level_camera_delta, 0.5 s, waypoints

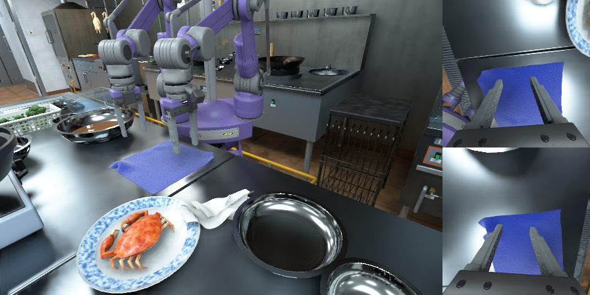R -300 290 711, 0 100 0, 80 0 61, 54. L -112 290 586, 0 100 0, -68 0 -73, 55. Camera 1181, -2 46 89, 100 5 0

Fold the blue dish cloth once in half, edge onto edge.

R512497514500480499504 L491497487500499500503
